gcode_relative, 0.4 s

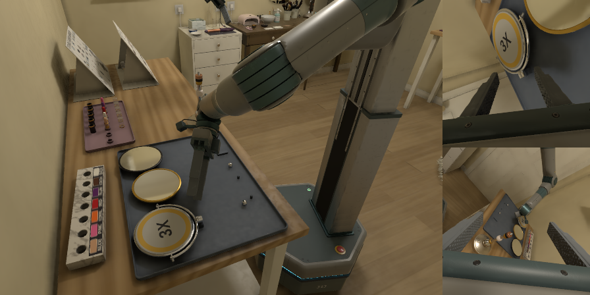R 435 -334 408, -10 94 -34, 61 32 72, 128. L 571 375 73, 24 77 -59, -17 -57 -80, 70. Base. Camera 561 920 614, -9 -81 -58, -99 11 0

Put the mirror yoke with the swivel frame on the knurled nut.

T1 G91 G1 X0.2 Y-0.5 Z-0.2
T2 G91 G1 X23.4 Y-13.3 Z-8.8 A14.2 B-5.0 C-9.7 S70.0
